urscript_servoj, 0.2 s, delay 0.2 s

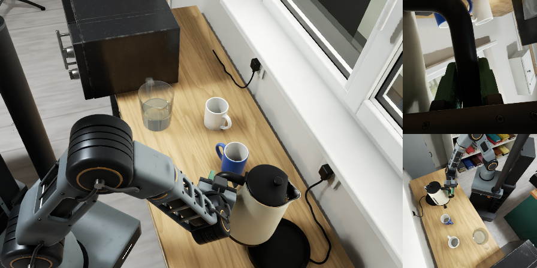R joints -32 24 127 -89 -60 43, 319 352 205, -24 87 -44, -97 -19 16, 24. Torso joints 530. Camera 452 -179 1053, -21 60 -77, 90 42 7
servoj([-0.5559, 0.4250, 2.2092, -1.5605, -1.0395, 0.7473])
rq_move(191)
set_torso([0.530])

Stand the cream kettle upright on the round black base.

servoj([-0.5120, 0.5282, 2.0998, -1.3651, -0.9323, 0.5840])
rq_move(255)
